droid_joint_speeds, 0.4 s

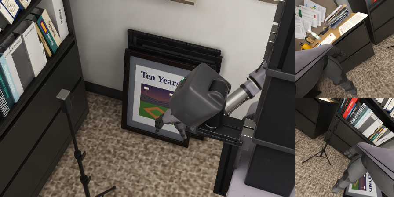R joints -46 82 132 10 -44 75, 372 -383 799, 0 0 -100, 100 0 0, 96, tips 15 -12 123, 26 105 124, 5 106 125, -16 106 122, -40 102 103. L joints 24 24 90 24 -77 0, 593 424 804, 0 0 -100, -100 0 0, 96, tips 15 12 123, 26 -105 124, 5 -106 125, -16 -106 122, -40 -102 103. Torso joints 430. Camera 80 612 2168, 24 -62 -75, -94 -35 -1

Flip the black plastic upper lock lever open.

[0.01, -0.01, 0.00, 0.01, 0.00, -0.02, 0.00, 0.000, 0.000, 0.000, 0.000, 0.000, 0.000, 0.000, 0.000, 0.000, 0.000, 0.000, 0.000, 0.000, 0.000, 0.000, 0.00, 0.00, 0.00, 0.00, 0.00, 0.00, 0.00, 0.000, 0.000, 0.000, 0.000, 0.000, 0.000, 0.000, 0.000, 0.000, 0.000, 0.000, 0.000, 0.000, 0.000, 0.000, -0.023]
